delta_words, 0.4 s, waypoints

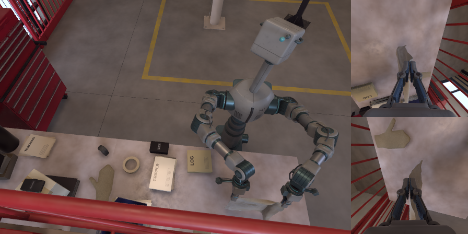R 276 1118 244, -4 95 -29, 11 30 95, 2. L 514 1117 214, -3 96 -29, -12 -29 -95, 2. Base. Camera 1727, -1 84 54, 100 1 0

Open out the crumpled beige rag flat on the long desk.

R left 1 down 1 close 2 L right 2 open 1 B500500500
